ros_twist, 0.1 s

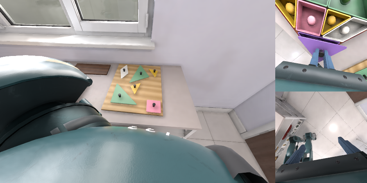R 288 -386 310, 0 0 -100, 0 -100 0, 110. L 63 589 88, 0 0 -100, 96 -28 0, 16. Base. Head 40 50. Camera 89 49 524, 49 41 -77, 64 -77 0

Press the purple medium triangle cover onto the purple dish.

right_twist: {linear: {x: 0.000, y: 0.000, z: 0.000}, angular: {x: 0.00, y: 0.00, z: 0.00}}
right_gripper: {position: 0.110}
left_twist: {linear: {x: -0.030, y: 0.025, z: -0.031}, angular: {x: 0.02, y: 0.02, z: -0.04}}
left_gripper: {position: 0.000}
cmd_vel: {linear: {x: 0.000, y: 0.000}, angular: {z: 0.00}}
head: {pan: 0.00, tilt: 0.00}
